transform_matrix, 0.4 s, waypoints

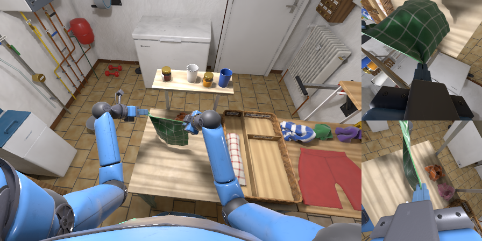R 539 24 283, 44 39 -81, 89 -32 33, 2. L 593 243 281, 55 -54 -64, 26 84 -48, 2. Base. Head 6 54. Camera 102 7 918, 58 6 -81, 10 -99 0
right matrix: 0.131 0.887 0.442 0.539 0.863 -0.321 0.389 0.024 0.487 0.331 -0.808 0.283; gripper: 0.002
left matrix: -0.796 0.263 0.545 0.593 -0.092 0.838 -0.538 0.243 -0.599 -0.478 -0.643 0.281; gripper: 0.002
base: 0.000 0.000 0.000
head: 0.100 0.946

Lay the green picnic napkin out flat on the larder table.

right matrix: 0.095 0.886 0.454 0.574 0.877 -0.290 0.382 0.024 0.470 0.362 -0.805 0.254; gripper: 0.000
left matrix: -0.802 0.258 0.539 0.619 -0.093 0.837 -0.539 0.243 -0.590 -0.482 -0.647 0.253; gripper: 0.000
